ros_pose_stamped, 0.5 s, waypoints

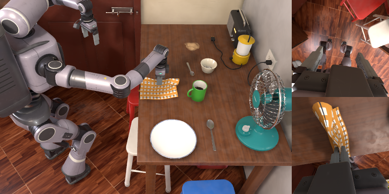R 500 -470 107, -1 0 -100, -71 -71 1, 7. L 403 -11 205, 0 0 -100, 0 -100 0, 94. Camera -295 -1172 1166, 47 47 -75, 71 -70 0
right_pose: {position: {x: 0.5002, y: -0.4703, z: 0.1068}, orientation: {x: 0.923, y: -0.384, z: -0.003, w: 0.003}}
right_gripper: {position: 0.0066}
left_pose: {position: {x: 0.4034, y: -0.0114, z: 0.2049}, orientation: {x: 1.000, y: 0.001, z: -0.001, w: 0.000}}
left_gripper: {position: 0.0940}

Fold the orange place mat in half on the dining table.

right_pose: {position: {x: 0.4367, y: -0.4976, z: 0.1288}, orientation: {x: 0.925, y: -0.379, z: -0.003, w: -0.001}}
right_gripper: {position: 0.0071}
left_pose: {position: {x: 0.4033, y: -0.0115, z: 0.2047}, orientation: {x: 1.000, y: 0.001, z: 0.000, w: 0.000}}
